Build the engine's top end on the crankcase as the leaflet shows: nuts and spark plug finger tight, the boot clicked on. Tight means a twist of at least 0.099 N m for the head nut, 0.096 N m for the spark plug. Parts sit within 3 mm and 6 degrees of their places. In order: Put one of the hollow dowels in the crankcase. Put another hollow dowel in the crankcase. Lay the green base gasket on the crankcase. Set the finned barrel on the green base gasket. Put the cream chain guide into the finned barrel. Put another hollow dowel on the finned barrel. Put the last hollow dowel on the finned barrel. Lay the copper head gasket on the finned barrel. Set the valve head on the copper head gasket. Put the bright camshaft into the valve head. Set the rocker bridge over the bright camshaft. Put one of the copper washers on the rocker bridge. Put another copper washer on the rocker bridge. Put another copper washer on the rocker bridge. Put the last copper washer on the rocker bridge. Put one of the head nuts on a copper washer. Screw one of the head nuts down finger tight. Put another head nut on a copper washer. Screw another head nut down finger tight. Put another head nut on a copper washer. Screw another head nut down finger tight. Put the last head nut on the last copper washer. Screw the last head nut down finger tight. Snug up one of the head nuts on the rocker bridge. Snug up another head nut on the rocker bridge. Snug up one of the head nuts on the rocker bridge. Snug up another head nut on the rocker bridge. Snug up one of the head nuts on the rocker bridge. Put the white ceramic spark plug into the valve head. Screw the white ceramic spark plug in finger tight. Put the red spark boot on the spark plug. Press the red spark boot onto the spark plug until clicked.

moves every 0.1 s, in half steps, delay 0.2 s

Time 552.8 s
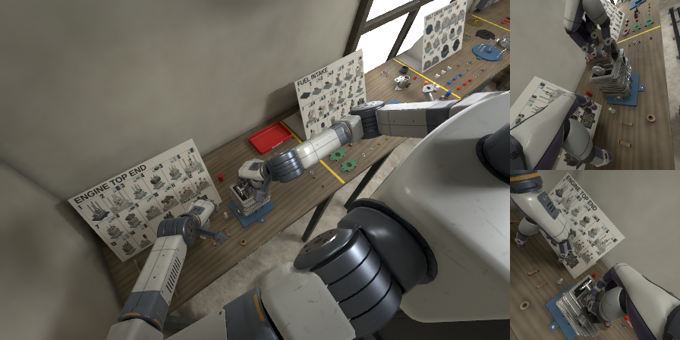C558 R490683345499600499416500555001t515535624i516558625m506545563r490542556l478542551e580641380 L456697321500600500478500403082t515502624i524405625m506405625r490460566l478461559e448612225

R500500500503536497500e469498477
hold
hold
hold
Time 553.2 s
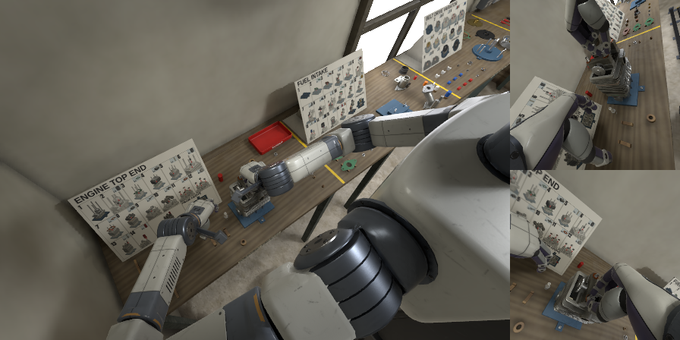C558 R490683345500600499450500586001t515535624i516558625m506545563r490542556l478542551e572644370 L456697321500600500478500403082t515502624i524405625m506405625r490460566l478461559e448612225

Rt504514495i502487495r500501500
Rt502506498i501494498
Rt500499500i500501500r500499500
Rt500498500i500503500r500499500
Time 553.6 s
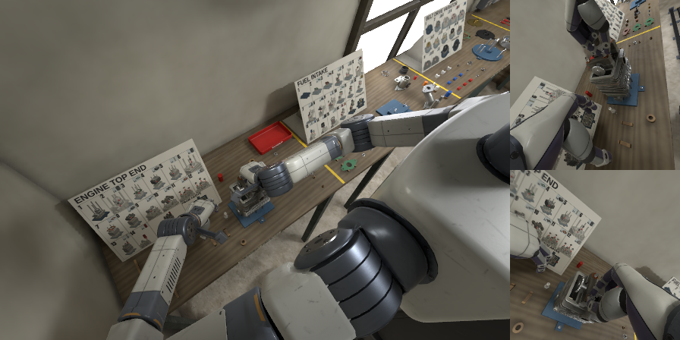C558 R490683345500600500450500587001t515535624i516558625m506545563r490543556l478542551e572644370 L456697321500600500478500403082t515502624i524405625m506405625r490460566l478461559e448612225

Rt500496500i500504500
Rt500494500i499506500m500500502r500499502l500499501
Rm500499507r500499506l501498505
Rm500500506r500499506l500499503
